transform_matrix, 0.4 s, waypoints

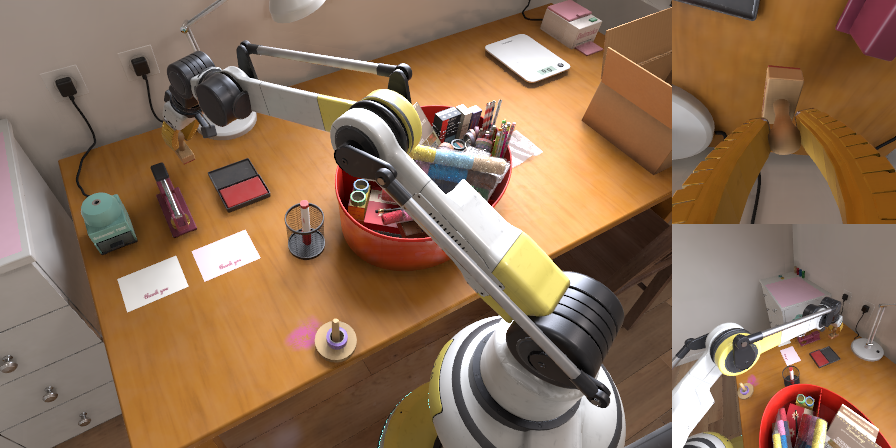R 856 -346 842, 45 -16 -88, 31 95 -1, 22. Camera 244 378 1617, 18 -59 -78, -96 -29 0
matrix: -0.836 0.313 0.450 0.856 0.272 0.950 -0.156 -0.346 -0.476 -0.008 -0.879 0.842; gripper: 0.022

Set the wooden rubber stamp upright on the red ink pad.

matrix: -0.876 -0.142 0.461 0.803 -0.127 0.990 0.064 -0.331 -0.466 -0.003 -0.885 0.844; gripper: 0.017
